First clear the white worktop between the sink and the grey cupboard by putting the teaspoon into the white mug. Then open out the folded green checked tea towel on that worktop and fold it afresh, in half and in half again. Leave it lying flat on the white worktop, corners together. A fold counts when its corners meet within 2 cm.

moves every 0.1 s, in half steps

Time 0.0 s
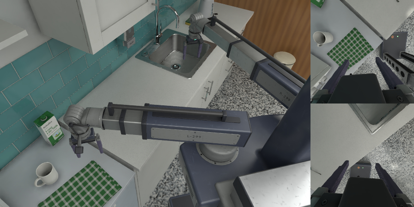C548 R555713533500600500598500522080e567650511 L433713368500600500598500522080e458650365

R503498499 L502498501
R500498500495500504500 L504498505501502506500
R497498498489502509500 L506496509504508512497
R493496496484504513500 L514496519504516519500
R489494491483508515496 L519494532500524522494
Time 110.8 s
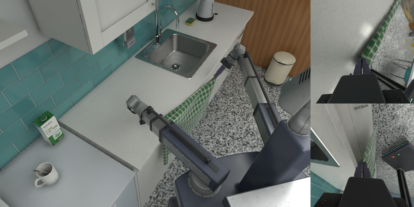C548 R609776561448584483564525427002e641723546 L505776458553584512584446503002e489723432

hold
hold
hold
hold
R476498493 L476498493506502502500
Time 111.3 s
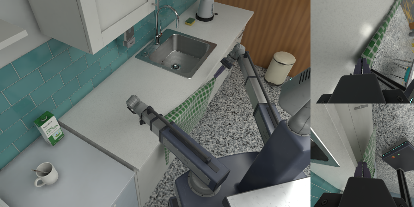C548 R609776561448584483564525427002e641723546 L505776458553584512584446503002e489723432

R447498486498498499500 L447498486512504503500
R415498480 L415498480517508504500
R400498477 L397500477516512506500
R390498477 L390500477517512507500
R387498478 L390500477521510509500
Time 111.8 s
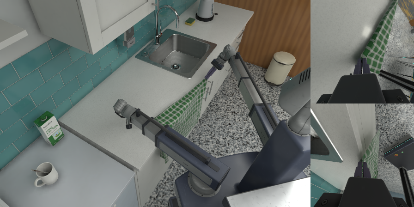C548 R589776557449584482565524428002e624723543 L485776454552584518586449490002e472723426

R388498481502500501500 L393500477527508513500
R390496482502498501500 L393500477531506518500
R390496485503498502500 L393500480531506523500
R389496486503498502500 L394498482528506523500
R387498490506500502500 L393498484525506524500
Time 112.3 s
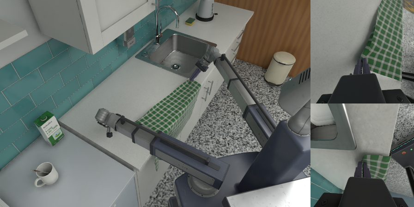C548 R561776552449584483565526429002e600723539 L459776449541584536591467474002e455723414

R389498493511500502500 L393498487523506527500
R390498503514502504500 L394500497522506529500
R389496515518504505500 L394498508519508529500
R390498528524506504500 L396498522517508533500
R394498537528506502500 L398498531516508534500
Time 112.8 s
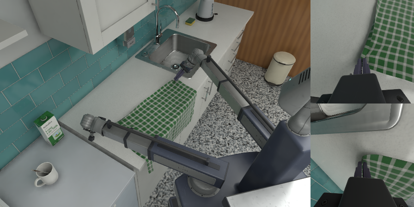C548 R534776554446584495563536431002e577723534 L432776449524584548593493465002e440723408

R399496543529506500500 L404498537512508537500
R404494547530508498500 L407498539509506537500
R409490547534510499500 L412498542507506540500
R416486547536510500500 L419496542504506541500
R425480548536510500500 L425496544499504540500
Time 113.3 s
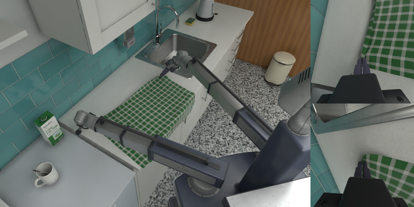C548 R509775566448583521560553439002e554723531 L409776459501584554588525459002e432723415

R431476550535510502500 L430496547498504539500
R428472553536510500500 L428496553493504539500
R429470556535510497500 L427496555490504537500
R429470556535512494500 L428496553486504536500
R434470552532510492500 L434496552482504534500
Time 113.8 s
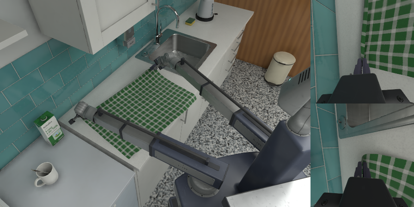C548 R491770579452574548556568452002e535723528 L391776472476584548574548453002e428723429

R450474539525508495500 L449494541484504528500
R468480527517506497500 L466494526488502518500
R487486513 L483494511493500510500
hold
hold
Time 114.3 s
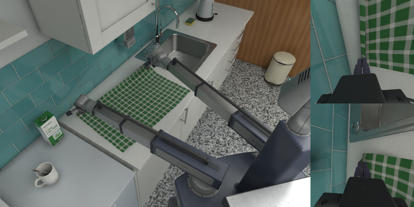C548 R483766585456568559556572459002e526723528 L383776478465584541566553447002e426723439

R503496499
hold
hold
hold
R507494497499498504500 L506488494510502499500
R512490493500498507500 L511478491518504498500
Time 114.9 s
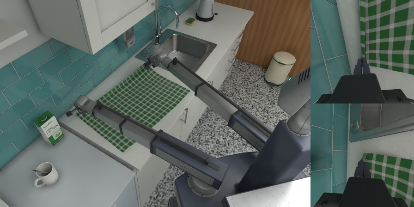C548 R483766585455568558556572459002e526723528 L383776478466583545566555449002e426723438

R518484488502498508500 L519466486530506498500
R523482484503498509500 L524454482535506502500
R528478480503496514500 L529444478536506507500
R532478478499494519500 L533440476536504512500
R532478478492488523500 L533448476529502510500
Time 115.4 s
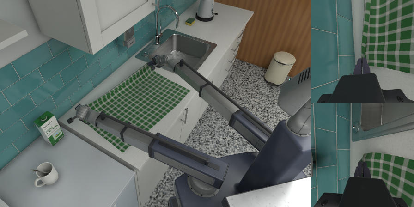C548 R489762581446562557548578461002e536723524 L389765473466566567562570463002e432723421

R528480480484484528500 L530458477525504502500
R528480480480482530500 L530466477523508494500
R530476479478482529500 L533470476522510488500
R533476476477482528500 L535472473520512484500
R535474473475482527500 L538472472521514480500
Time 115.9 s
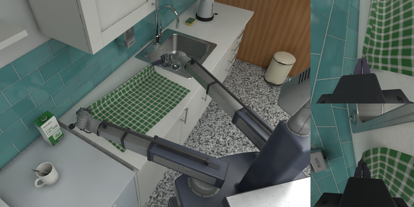C548 R496758575425555537536581453002e554723530 L397758467475555580565571472002e436723408

R537474474472480524500 L539474471519516474500
R538474472470480523500 L539474471517518471500
R537474474470480521500 L539476471514518471500
R538476472469480518500 L540476469513516473500
R545478468470480513500 L549478463511512481500
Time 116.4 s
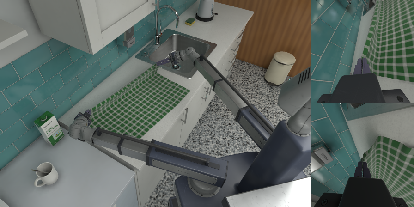C548 R505753568412546510531573439002e569723538 L406753459499546589576558471002e431723397

R554484462470480509500 L559484455507510486500
R560498456471482500500 L565496452499510487500
R559512455471482490500 L564510451491510484500
R553522461469480484500 L555522457486514478500
R543524468470480480500 L545526465481516475500
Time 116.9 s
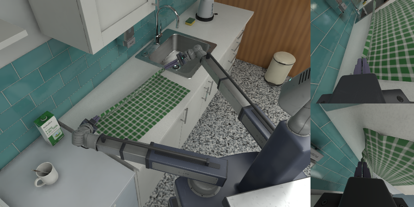C548 R518754558414549484544554428002e580723544 L421754448514549586580545461002e437723388

R539526473472480477500 L540526469477518473500
R538528472473482475500 L540526469474518473500
R540528472476482472500 L541526467475516476500
R539528471477482470500 L543526468473514482500
R542532470481484468500 L547532466473512487500
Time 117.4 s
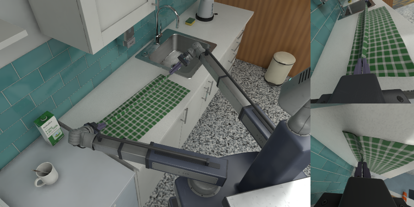C548 R527761552431561461564526428002e579723552 L430761441535561572581519444002e433723389

R547536466487486465500 L550536461471510493500
R553544461501490467500 L556544456469506503500
R559552455512494464500 L564552451465504513500
R558554457516496465500 L562552454464504514500
R550548464516496465500 L554546459465504513500
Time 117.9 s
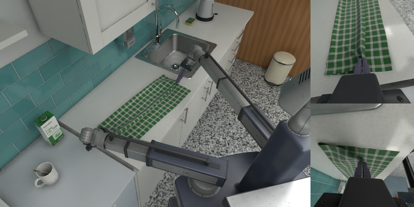C548 R540773542454579460573508432002e578723545 L444773430534579551578507437002e445723390

R535536476510494471500 L537534469470504509500
R523522484504494476500 L523522479476504503500
R512510493500496486500 L511508491
hold
hold
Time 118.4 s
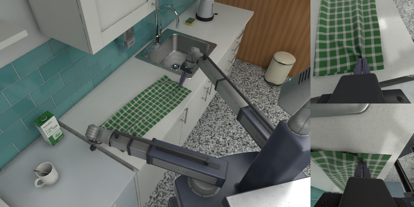C548 R544777539467586461576500435002e574723540 L448777427533586539576500435002e451723394

hold
hold
R515502488504502498500 L511502491496502502500
R529506474506502494500 L522506481492502504500
R545510461510502492500 L537512469489502509500
R552512455511502491500 L542514463488502511500
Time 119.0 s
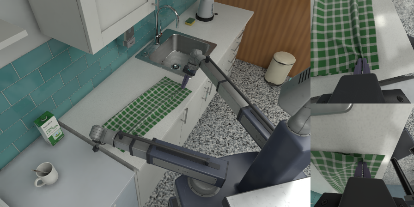C548 R550779534470589466575500434002e577723534 L453779423530589534575500434002e456723393

R545512461511502491500 L537512467489502509500
R533508472507502493512 L524508478493502507512
R517504485 L514504490495502504500
R509500494501500498526 L509502494496502502526
R507500497 L506500494
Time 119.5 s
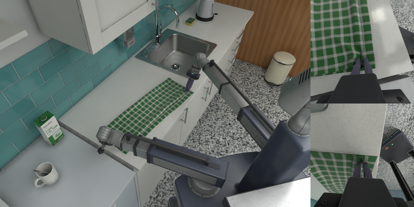C548 R555781529473591470574500433011e581723524 L457781418526592529575500433015e464723391

R508498496500500500533 L508498496500500500529
R511498491 L510498492
R512498489 L511498491
R512498489 L512498489
R512498489 L514498490
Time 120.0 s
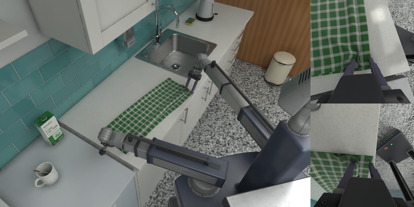C548 R558781526473591470574500433040e583723522 L460781416526592529575500434040e467723389

R514498490 L514498490
R515498488 L515498488
R515498488 L513498487
R513498487 L513498487
R512498489 L512498489
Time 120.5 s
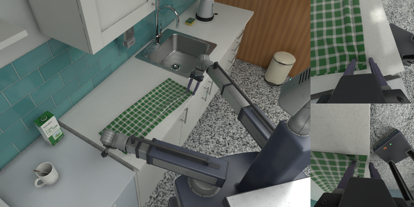C548 R561781524473591470574500433040e586723519 L463781413526592529575500433040e470723387

R512498489499500502500 L514496490501500498500
R510490492493500507500 L513488492507500493500
R508480496484500513500 L508478496514500486500
R499472504480500516500 L496472502518500483500
R491472511482500517500 L489472509518500483500
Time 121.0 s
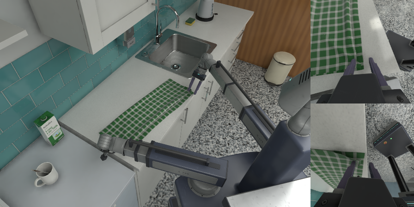C548 R562777523465586461574500433040e591723522 L464777413534586538575500434040e468723382

R485472512483500515500 L487472513516500487500
R487474513487500513500 L487474513515500488500
L492482509
R498492503498500503500
hold
L503496499500500500500
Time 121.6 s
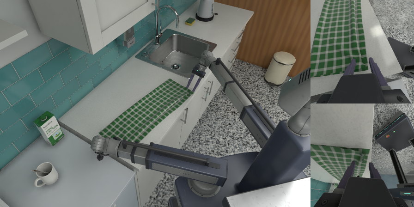C548 R560773525459580455574500433040e592723529 L462774415540580545575500433040e461723380

hold
R503498499500498500500 L501498498501504503500
R503498499502494501500 L501500498504512508500
R504500501505492503500 L499500497508520513500
R506502499507488504500 L499500497512528518500
R506502499508486506500 L501502496512532518497
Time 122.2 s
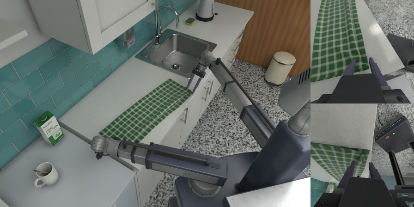C548 R560774525460580455578503437040e592723529 L461774414540580544566509425040e461723380

R506502499510486507500 L502502497511536517500
R506502499510486507500 L502502497508538513500
R507502497508486506500 L501502496503540509500
R506502499508486506500 L501502496502542508500
R506502499511486505500 L501502496503540509500
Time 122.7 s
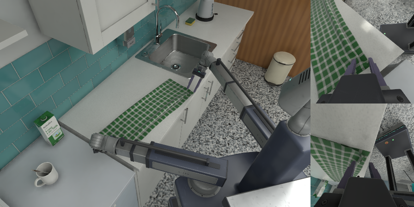C548 R561774524462581456584512447040e593723528 L461775413544582536537519409037e458723384

R506504499511484505500 L502504494508540513500
R507506497511484502500 L502506494511536517500
R506514499514488497500 L502514497502530518500
R504524501521494487500 L503524499487516520500
R503526499516498479500 L502526501475508517500
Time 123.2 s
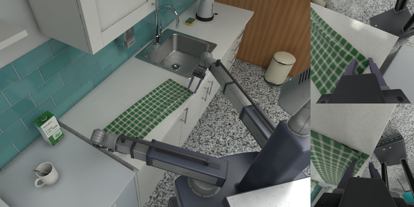C548 R562778524467587463590516459040e591723524 L461778412541588524508523403037e459723389

R501518498507496476500 L500518500466506508500
R500510500499496476500 L500510500465506503500
R499506502496496481500 L500504500473506501500
R500502500497498486500 L501500498484504502497
R503498499 L501498498
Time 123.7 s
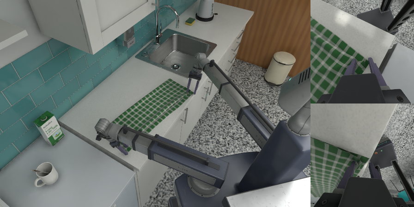C548 R562781524484592463592501461040e581723524 L461781413538592501503500400037e460723401

R500498500498500499485 L501498503500500500490
R493498503 L500498507
R489498505500500500473 L502498511500500500480
R487500506 L501498513
R487498506500500500465 L501498513500500500491
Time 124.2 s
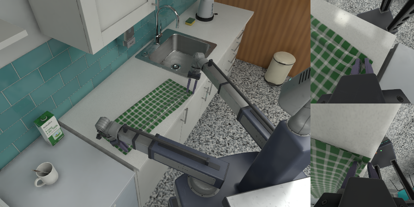C548 R560781525485592463592500461026e579723525 L461781414538592501502500400012e460723403

R486498503 L503498514500500500494
R491498503 L502498511
hold
hold
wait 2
L502498501
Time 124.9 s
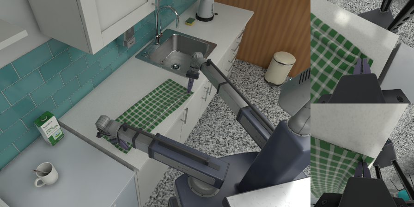C548 R558781526485592463592500461002e577723526 L461781416538592501502500400004e460723405

hold
hold
R500498500503502507500 L502498501507496500500
R500496500503504514500 L500494500516494498500
R497490501497504515500 L498490499522490496500
R496486502492504512500 L498484499527488492500
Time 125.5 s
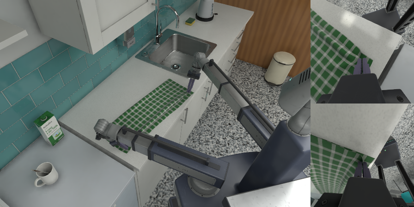C548 R558780526477590463591506459002e581723525 L461780416540591512507510401003e459723400

R494480506484506509500 L496478499526486486500
R494476508481508511500 L491472499523484484500
R495474511484512516500 L489472498523484487495
R496476509493514522500 L492474497523486494500
R497476508494516520500 L492474497524484497500
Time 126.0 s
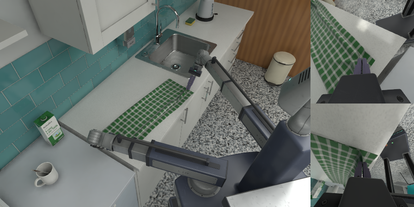C548 R556775528463582456586513451002e586723532 L459775416545582536521529407002e455723388

R498474511489516517500 L492472497522484496500
R498474511485512512500 L489474498517486489500
R498478511486510507500 L491478499511490488500
R500484507491506503500 L494484498
R501492503496502502500
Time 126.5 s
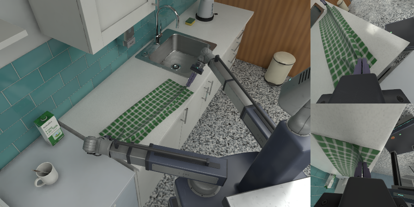C548 R555770530453574452581514442002e592723536 L457770416547574548532537412002e452723380

hold
L501498498500500500500
hold
hold
hold
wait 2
